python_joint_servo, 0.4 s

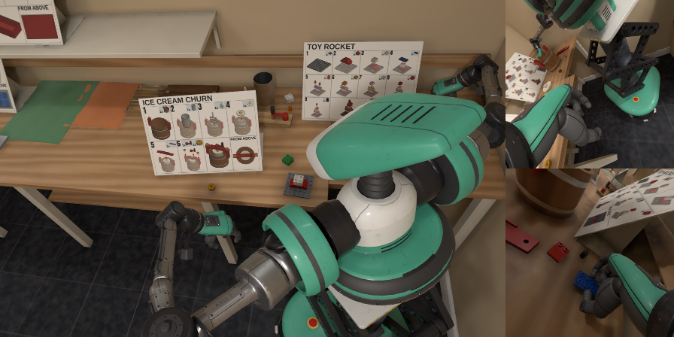R joints 25 70 -2 40 104 -88 -96, 378 -660 13, 0 0 -100, 67 74 0, 16, tips 17 25 107, 17 67 108, 7 45 63, -10 43 56, -22 41 51. L joints 59 110 -61 129 133 -74 -94, 275 316 121, 0 0 -100, 26 97 0, 29, tips 15 -16 124, 15 -77 125, 6 -43 74, -10 -40 66, -22 -39 59. Torso joints 206. Base. Camera -219 371 1076, 57 -21 -79, -49 -86 -12
right.servo_j([0.430, 1.225, -0.026, 0.699, 1.816, -1.531, -1.683])
right.gripper.move(0.016)
right.move_thumb(0.017, 0.025, 0.107)
right.move_index(0.017, 0.067, 0.108)
right.move_middle(0.007, 0.045, 0.063)
right.move_ring(-0.010, 0.043, 0.056)
right.move_little(-0.022, 0.041, 0.051)
left.servo_j([1.038, 1.919, -1.063, 2.251, 2.317, -1.284, -1.642])
left.gripper.move(0.029)
left.move_thumb(0.015, -0.016, 0.124)
left.move_index(0.015, -0.077, 0.125)
left.move_middle(0.006, -0.043, 0.074)
left.move_ring(-0.010, -0.040, 0.066)
left.move_little(-0.022, -0.039, 0.059)
torso.move(0.206)
base.move(0.000, 0.000, 0.000)

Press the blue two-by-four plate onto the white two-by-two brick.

right.servo_j([0.412, 1.244, -0.008, 0.723, 1.827, -1.542, -1.661])
right.gripper.move(0.001)
right.move_thumb(0.017, 0.032, 0.104)
right.move_index(0.018, 0.059, 0.104)
right.move_little(-0.021, 0.041, 0.052)
left.gripper.move(0.030)
left.move_middle(0.006, -0.044, 0.073)
left.move_little(-0.021, -0.039, 0.059)
